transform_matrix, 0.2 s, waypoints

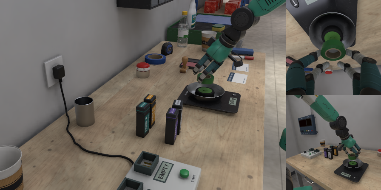R 280 -392 109, 24 -43 -87, 87 49 0, 58, tips 18 -37 147, 18 37 147, -18 18 146, -18 -19 146. Camera 851 391 484, -35 -82 -44, -92 38 1
matrix: -0.426 0.873 0.239 0.280 0.761 0.488 -0.427 -0.392 -0.489 0.000 -0.872 0.109; gripper: 0.058; thumb: 0.018 -0.037 0.147; index: 0.018 0.037 0.147; middle: -0.018 0.018 0.146; ring: -0.018 -0.019 0.146

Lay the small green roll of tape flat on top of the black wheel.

matrix: -0.422 0.877 0.230 0.274 0.768 0.481 -0.424 -0.391 -0.482 -0.003 -0.876 0.102; gripper: 0.056; thumb: 0.018 -0.035 0.146; index: 0.018 0.036 0.147
